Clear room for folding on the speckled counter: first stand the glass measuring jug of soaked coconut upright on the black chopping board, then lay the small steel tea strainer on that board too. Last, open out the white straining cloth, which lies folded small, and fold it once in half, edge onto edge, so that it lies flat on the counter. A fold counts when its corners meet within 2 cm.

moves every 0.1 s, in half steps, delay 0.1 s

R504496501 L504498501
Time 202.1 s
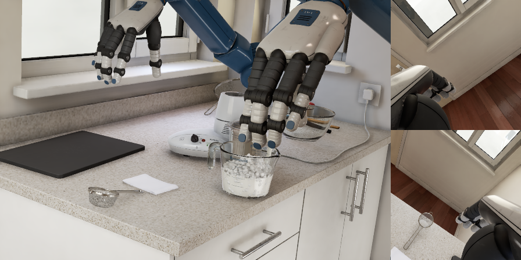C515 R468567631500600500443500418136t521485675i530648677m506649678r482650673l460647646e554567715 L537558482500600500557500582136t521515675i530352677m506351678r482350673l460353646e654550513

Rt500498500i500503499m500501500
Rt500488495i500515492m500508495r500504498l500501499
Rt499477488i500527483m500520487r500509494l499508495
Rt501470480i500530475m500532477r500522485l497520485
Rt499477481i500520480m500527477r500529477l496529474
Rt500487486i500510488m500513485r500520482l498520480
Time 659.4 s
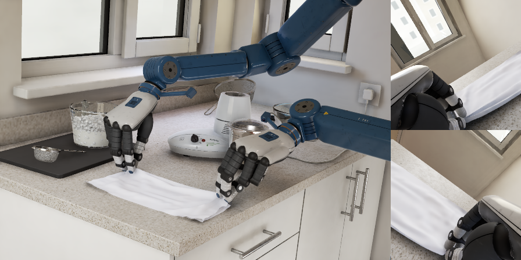C515 R467631644498600497441497420000t521556678i533572678m509572679r486561580l469560572e571559737 L530630600462591485564537567000t522440675i533423678m508424677r485439580l469441573e660579555

hold
hold
hold
hold
hold
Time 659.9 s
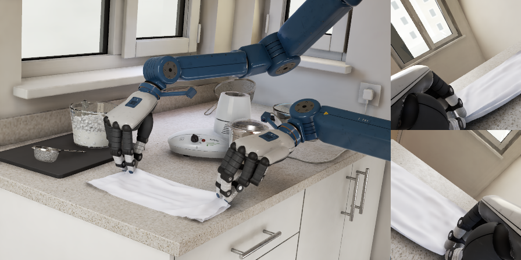C515 R467631644498600497441497420000t521556678i533572678m509572679r486561580l469560572e571559737 L530630600462591485564537567000t522440675i533423678m508424677r485439580l469441573e660579555

hold
hold
hold
hold
hold
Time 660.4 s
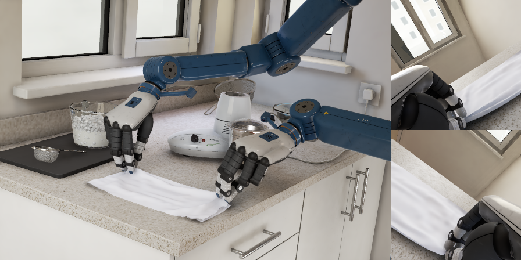C515 R467631644498600497441497420000t521556678i533572678m509572679r486561580l469560572e571559737 L530630600462591485564537567000t522440675i533423678m508424677r485439580l469441573e660579555

hold
hold
hold
hold
hold
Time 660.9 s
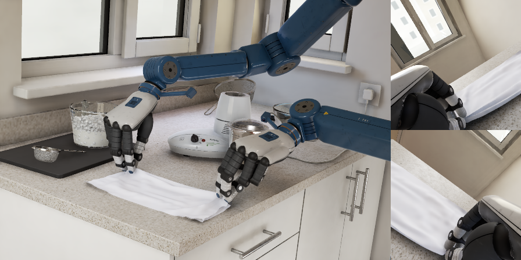C515 R467631644498600497441497420000t521556678i533572678m509572679r486561580l469560572e571559737 L530630600462591485564537567000t522440675i533423678m508424677r485439580l469441573e660579555

hold
hold
hold
hold
hold
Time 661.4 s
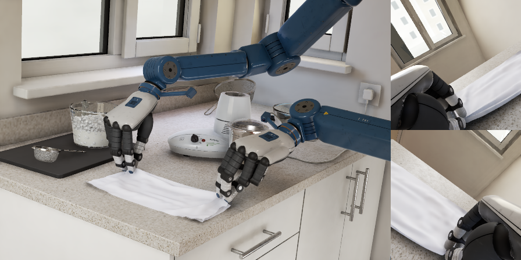C515 R467631644498600497441497420000t521556678i533572678m509572679r486561580l469560572e571559737 L530630600462591485564537567000t522440675i533423678m508424677r485439580l469441573e660579555

hold
hold
hold
hold
hold
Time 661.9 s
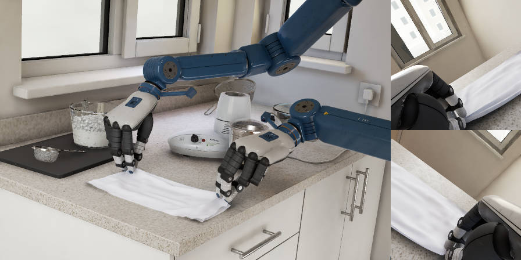C515 R467631644498600497441497420000t521556678i533572678m509572679r486561580l469560572e571559737 L530630600462591485564537567000t522440675i533423678m508424677r485439580l469441573e660579555

hold
hold
hold
hold
hold
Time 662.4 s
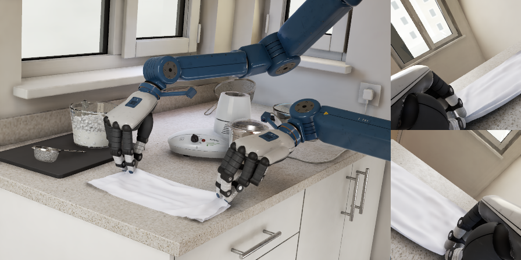C515 R467631644498600497441497420000t521556678i533572678m509572679r486561580l469560572e571559737 L530630600462591485564537567000t522440675i533423678m508424677r485439580l469441573e660579555

hold
hold
hold
hold
hold
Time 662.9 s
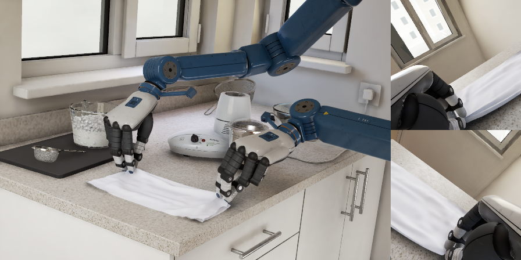C515 R467631644498600497441497420000t521556678i533572678m509572679r486561580l469560572e571559737 L530630600462591485564537567000t522440675i533423678m508424677r485439580l469441573e660579555

hold
hold
hold
hold
hold
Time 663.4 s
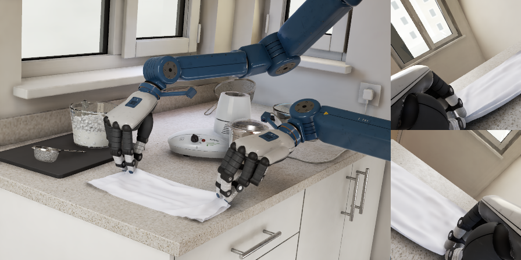C515 R467631644498600497441497420000t521556678i533572678m509572679r486561580l469560572e571559737 L530630600462591485564537567000t522440675i533423678m508424677r485439580l469441573e660579555

hold
hold
hold
hold
hold
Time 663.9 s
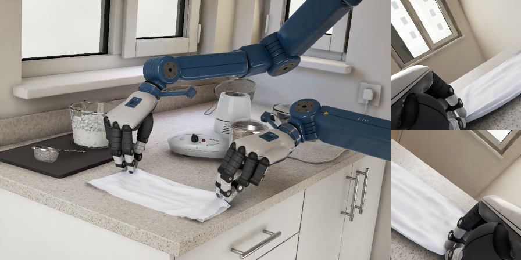C515 R467631644498600497441497420000t521556678i533572678m509572679r486561580l469560572e571559737 L530630600462591485564537567000t522440675i533423678m508424677r485439580l469441573e660579555

hold
hold
hold
hold
hold
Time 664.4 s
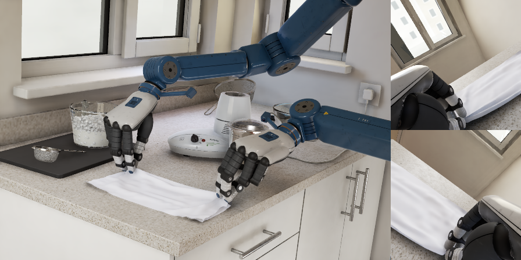C515 R467631644498600497441497420000t521556678i533572678m509572679r486561580l469560572e571559737 L530630600462591485564537567000t522440675i533423678m508424677r485439580l469441573e660579555

hold
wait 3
R505496503t501510496i499498499m499496497r500500501l500500501 L505496503t500498499i500502499m500500499
R505496505t500501498i500506500m500505498r500498506l500500503 L506496507t500505500i500496500m500494500r500502505l500500503
R508498508t500490499i500514500m500515499r500496511l502496507 L508494508t499514501i500489500m500488501r501505508l501503509
R509498510t500486500i501517501m500517500r500498507l501496510 L508490508t499516502i500487501m500487502r500502507l501503510
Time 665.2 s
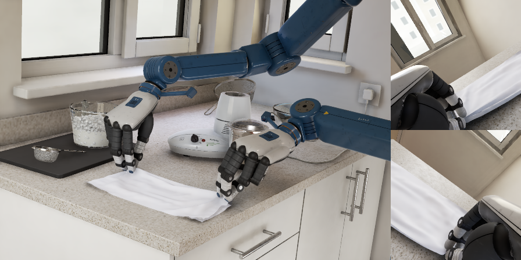C515 R467631645498600497441497420000t521557677i533574678m509574678r486560582l469559574e572559737 L531630601462591485564537567000t522441675i533423677m508423676r485440581l469441574e660579555

R509496510t500487501 L508490508r500501504
R508492506i500505500r500500503l500500505 L508488506r500500503l501501503
R507480502l501500502 L505478505r500500503
R504466501r500500503 L504468501r500500503l501500501
R500454498r500500502 L501458498r500500503
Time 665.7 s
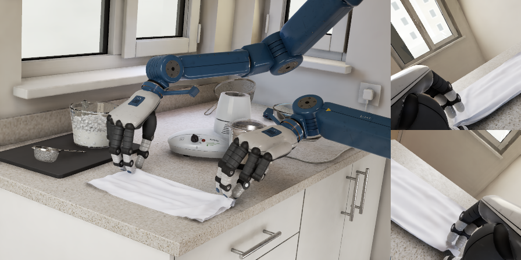C515 R469629647498600497441497420027t521543677i534590678m509590678r486558592l469555585e573558739 L532627602462591485564537567026t521457677i533410678m508410678r486443590l470445584e660580555

R499454494 L499456496e494498501
R499468494 L499470496e495500505
R501488498 Lr500500501
hold
hold
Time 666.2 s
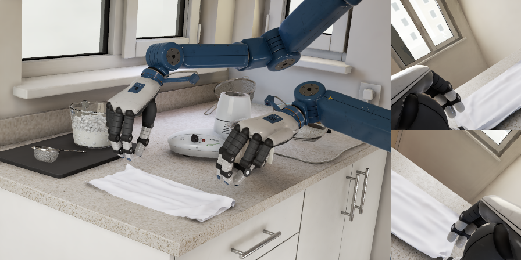C515 R468621646498600497441497420027t522542677i534590678m509591678r486557593l470555585e572556740 L532619602462591486564537567026t521457677i533410678m509410678r486443593l470444585e660580555

R495496487502500500500t500503500i500499500m500499500 L493496487505500495500t500498500i500502500m500502500
R485496473503500497500t500506500i500495500m500495500 L483496473507500488500t500494500i500506500m500506500
R477494465505498497500t500506500i500492500m500492500 L476496463510500483500i500509500
R475496465507498496500t500506500m500495500 L474498463512500482500t500495500i500506500m500506500e470476489
R475494465505500497500t500505500i500495500m500495500 L474496463510502483500t500495500i500505500m500506500e461464477
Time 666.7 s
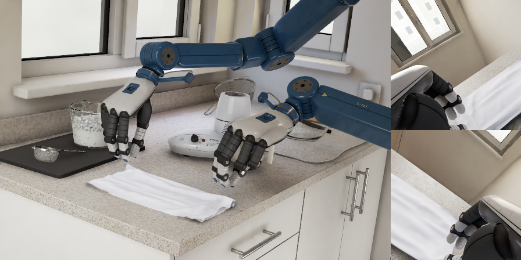C515 R465621641500600500441500419017t522547677i534585678m509586678r486557593l470555585e565555736 L528619597469595490566529569016t521452677i534416678m508415678r486443594l470444585e658578554

R477496465505500497500t500502500i500499500m500499500 L476494463510502483500t500495500e455456468
R479496464505500497500t500508497i499496499m500495498r500500499l500500498 L476494463512500481500t501493498i499505499m500504498r500500499l500500499e457458476
R479496464505500497500t500502500i500499500m500499500r500500501l500500499 L476496461514500480500t500498500i500501500m500501500r499500500l500501500e455454478
R477498465505500497500t500504499i500498500m500499500r500499500 L474500461514502480500r500500501l500500501e454448474
R477500465506500499500t501511496i499495498m500496498r500500497l501501498 L474504461514502482500t499502501r500500501e452442473
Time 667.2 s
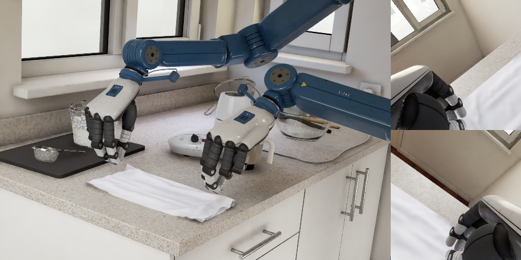C515 R458621632505600506441508419003t522555676i533580678m509580677r486557593l470555584e551553728 L522620588487599500570509571001t522444676i533422678m508422677r486443593l470445584e648568547

R477502467506500499500t500499500i500499500m500500501r499500500l500500501 L474506463514502482500e449442480
R478502469505500497500t499500500i500499500m500499500r499500500l500500501 L474506463514502482500l500500499e452440483
R482502471505500497500t500506499i500497499m500497499r500501497l500500498 L478506469513500484500e456446490
R486502477504500499500t501513496i499494498m499494497r500500496l501501496 L483504473509500487500e465460501
R495500487t500494502i501503501m500502501r500500502l501500502 L492500485l501500500
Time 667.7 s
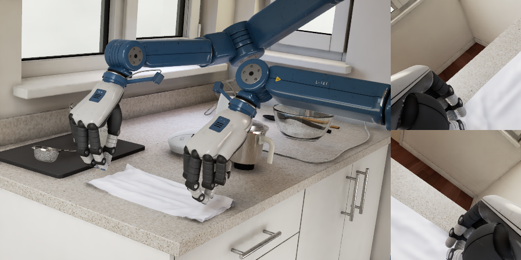C515 R451623623510599512442515420000t522560675i533577677m509577677r485557592l469556583e540552717 L515623579504599513571488570004t521446677i534421678m509421678r486443594l469445585e636553541

Rr500500503l500500503 L501496496502500500500
Rr500500503
Rl500500501
R502498500 L502500500
R497506495 L498508492
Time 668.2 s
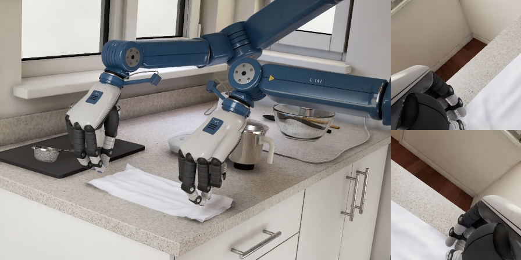C515 R450623621509599513442516420004t521554676i534579678m509579677r486557593l469556584e539552716 L514623577507599515571484569004t521446677i534421678m509421678r486443594l470445585e635551541

R493512489 L495514487
R495514487 L495516487
R498514490 L496516491
R499514494 L499516494
R501516498 L503516497
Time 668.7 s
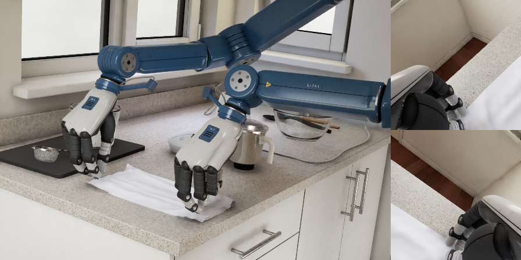C515 R448627619510599513442516420004t522554676i534579678m509579677r486557594l469556585e538554712 L512627574508598515571484569004t521446677i534421678m509421678r486443594l470445585e634551542

R502516500 L504514499
R502512501 L504514499
R502508501 L502510500
R504506501 L502506501
L504502501
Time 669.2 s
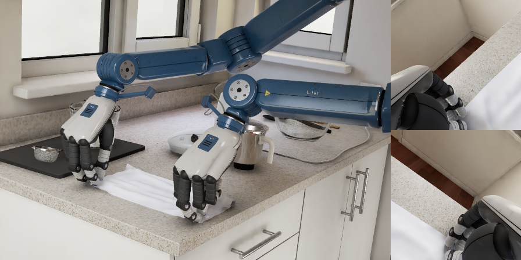C515 R448632618509599513442516420004t522554676i534579678m509579677r486557594l469556585e538555710 L512632574508599515571484569004t521446677i534421678m508421678r486443594l470445585e635553543

L504502501m501499500
R505502505 L505502505i500499500
R508502508i500501501 L508502508
R511502512 L511502512m500499500
R512502515 L514502513m500499500
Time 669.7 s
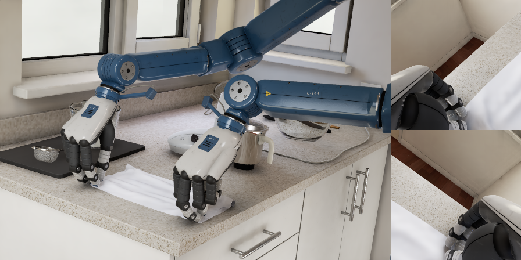C515 R448632619509599512442515420003t522554676i534578678m509579677r486557594l469556585e539556711 L512632574507599515571484569004t521446677i533421678m509421678r486443594l470445585e635553544

R513502517 L514502515
R512502515 L514502515
R512502514 L512502515i500500499
R511502512 L511502512e489494507
R508502508i500502500 Le491492504
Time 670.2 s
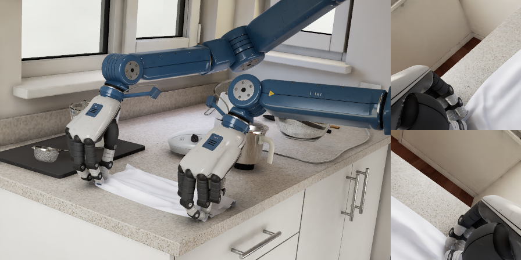C515 R450632622509599512442515420003t522554676i534579678m509579677r486557594l469556585e541555714 L514632578507599515571485569004t521446677i533421678m509421678r486443594l470445585e636555544

hold
Li500500501m499499501
hold
hold
Lm500499501
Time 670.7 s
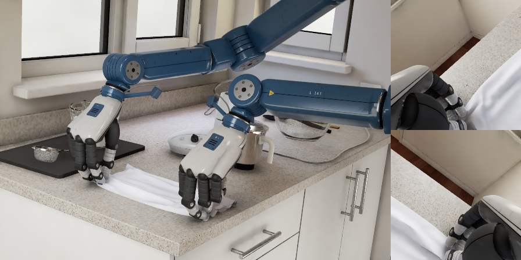C515 R451632623509599512442515420004t522554676i533579678m509579677r486557594l469556585e541555715 L514632578507599515571484569004t521446677i533421678m508421678r486443594l470445585e636554543

hold
Ri500501501 Li501500500
Lm501499501
hold
Lm501498501
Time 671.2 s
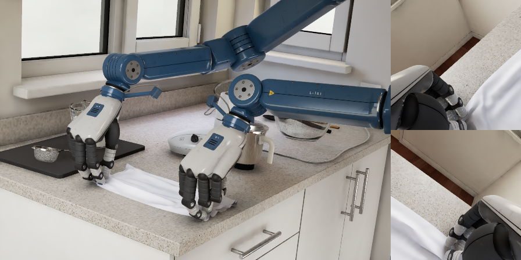C515 R451632623509599512442515420004t522554676i533579678m509579677r486557594l469556585e541555715 L515632578507599515571484569004t521446677i534421678m508421678r486443594l470445585e636554543

hold
Ri501502500
Li500499501
Ri501502501 Li499499501
hold
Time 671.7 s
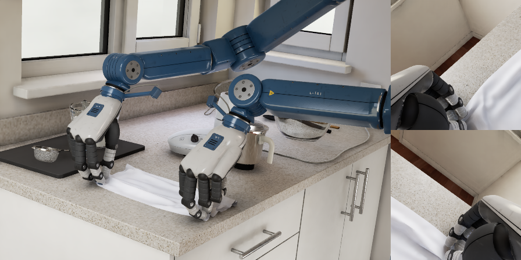C515 R451632623509599512442515420004t522554676i534579678m509579677r486557594l469556585e541555715 L515632578507599515571484569003t521446677i534422678m509421678r486443594l470445585e636554543

Li500498500m500498501
hold
L504502501m499498501
R505502503
hold
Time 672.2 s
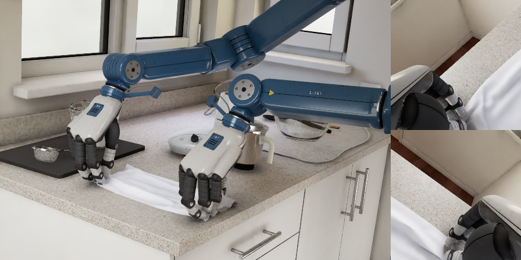C515 R451632623509599512442515420004t522554676i534579678m509579677r486557594l469556585e541555715 L514632578507599515571484569004t521446677i533421678m509421678r486443594l470445585e636554543

hold
hold
R508502506499500502500t500496500i500506500m500503500 L504492501
R511502510495500503500t500493500i500510500m500507500 L504480501m501498501
R511502512495500503500t500490500i500514500m500509500 L506470500m501500500
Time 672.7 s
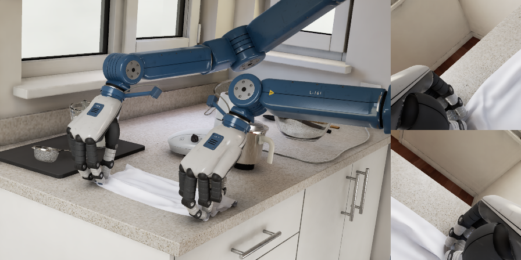C515 R451632623508599512442514420005t521553676i534580678m509580677r486557594l469556585e542555716 L515631578507599515571484569005t521446677i534420678m508420678r486443594l470445585e636554543

R512500514495500503500t500490500i500517500m500510500 L510468499499502502500i500501500
R514500513495500503500t500489500i500519500m500510501 L522472497495506505500m500502499
R513500511497500503500t500489500i500519499m500511500 L533474492494508508500
R513500511499500502500t500489500i500518499m500511500 L541478490492508508500
R511500512t500489500i500517499m500513500 L545480489490508509500
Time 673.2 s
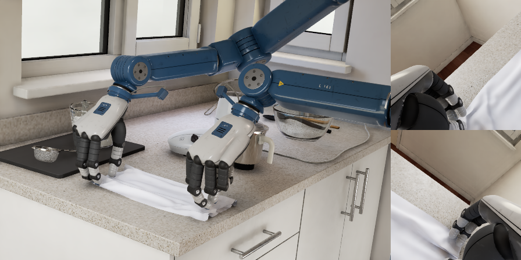C515 R452632625505600506442508419037t521539676i533600677m509594678r486557594l469556585e547556720 L517625578504599513573488568004t521446677i534421678m509420678r486443594l470445585e640554537

R511500512498500500500t500491500i500513500m500513500 L543482491490510511500e531502459
R511500512498500500500i500505501m500511500 L543480491492510510500
R509500512i500492502m500507501 L543480489492510508500
R509500510500500500500i500488502 L541482492492508508500
Ri500488501m500501501 L533486494494508508500
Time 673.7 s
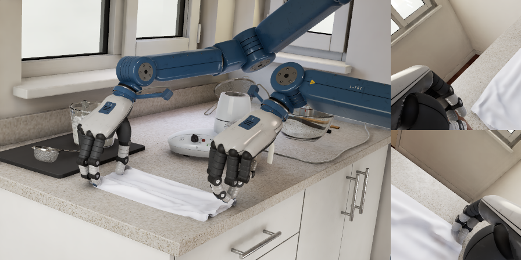C515 R455632628503600505441506419069t521525676i533618677m509613677r486557594l469556585e550556724 L529619574494600503579503561004t521446677i534421678m509421678r486443594l470445585e650556525

Ri500492500m500499500 L526492496495506505500
Ri501494500m500498500 L514496497
Rm500497501
Rm500497501
Ri499500500
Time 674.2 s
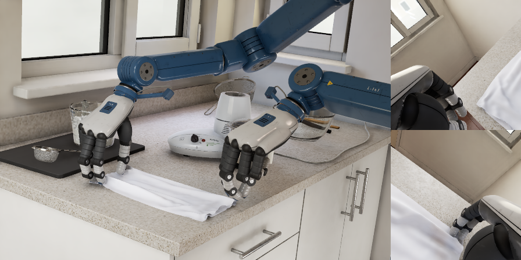C515 R455632628503600504441505419062t521524676i534605678m509611678r486557594l469556585e550556724 L533617573489599500581509558004t521446677i534421678m509421678r486443594l470445585e655557521

Ri500502500m500498500
Ri500504500
hold
Ri500503500
Ri500503500
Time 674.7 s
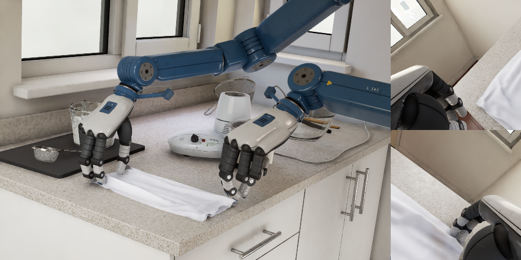C515 R455632629503600504441505419062t521525676i534606678m509608678r486557594l469556585e551556724 L533617573490599500581509558004t521446677i534421678m509421678r486443594l470445585e655557521

hold
hold
hold
hold
R504494501
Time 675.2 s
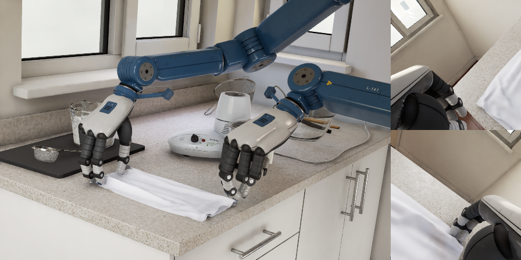C515 R455632629503600504441505419062t521525676i534608678m509608678r486557594l469556585e551556724 L533617573490599500581509558004t521446677i534421678m509421678r486443594l470445585e655557521

R504488501
R502478501
R503468503i500499500
R497460505
R488456509500498500500
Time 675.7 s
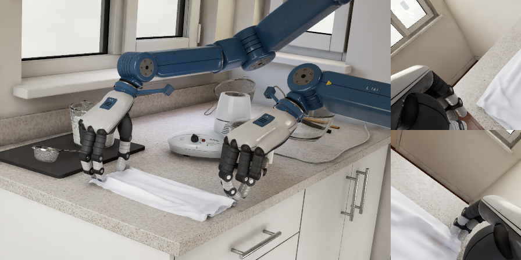C515 R455628629503600505442506419063t521525676i534609678m509608678r486557594l469556585e550555725 L533617573490599500581509558004t521446677i534421678m509421678r486443594l470445585e655557521

R472458520500494500500
R455462532500490500500
R446464539500490500500
R449466536500490500500
R460472529500492500500
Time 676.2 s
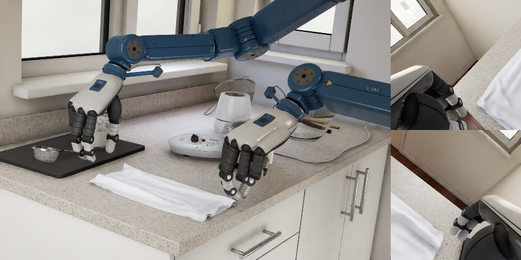C515 R446618635503600505447506416062t521525676i534608678m509608678r486557594l469556585e544548726 L533617573490599500581509558004t521446677i534421678m509421678r486443594l470445585e655557521

R474478521500494500500
R488488511
R499494504
hold
hold
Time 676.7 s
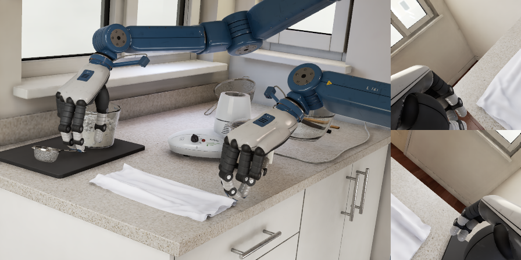C515 R439614640503600505451505413062t521525676i534608678m509608678r486557594l469556585e540544725 L533617573490599500581509558004t521446677i534421678m509421678r486443594l470445585e655557521

hold
hold
L506498499500502500500
L517500487500508500500t500503500i500497500m500497500
L530502474500514500500t500507500i500493500m500493500e529488462
L544504460500524500500t500510500i500490500m500490500e547480441
